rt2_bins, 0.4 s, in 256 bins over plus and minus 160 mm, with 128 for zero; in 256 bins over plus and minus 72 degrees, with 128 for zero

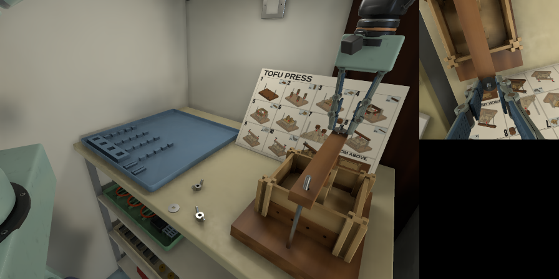R 681 -4 201, 0 1 -100, -36 93 1, 26. Base. Camera 189 -236 382, 45 77 -46, 87 -50 2

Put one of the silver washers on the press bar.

0 128 128 125 128 128 128 217 128 128 128
